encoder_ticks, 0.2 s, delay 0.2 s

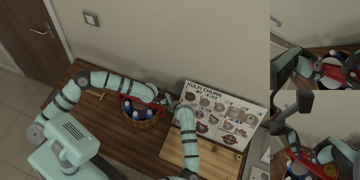R joints 69 48 -43 83 131 -61 39, 570 -46 231, -41 74 -53, 88 48 0, 2, tips 13 32 104, 18 46 105, 3 46 105. L joints 129 24 -109 74 141 -115 169, 550 31 233, -1 -1 -100, -42 -91 1, 36, tips 13 -15 104, 18 -64 105, 3 -63 105. Torso joints 213. Base. Camera 64 -360 1352, 38 33 -86, 61 -79 -4
2830,2596,1564,2993,3536,1359,2490,2,13,32,104,18,46,105,3,46,105,3516,2322,811,2889,3647,738,3972,36,13,-15,104,18,-64,105,3,-63,105,213,0,0,2048

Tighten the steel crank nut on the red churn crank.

2829,2597,1564,2994,3536,1359,2490,2,12,32,104,18,46,105,3,46,106,3518,2320,809,2890,3645,738,3975,33,13,-18,104,18,-61,105,3,-61,105,213,0,0,2048
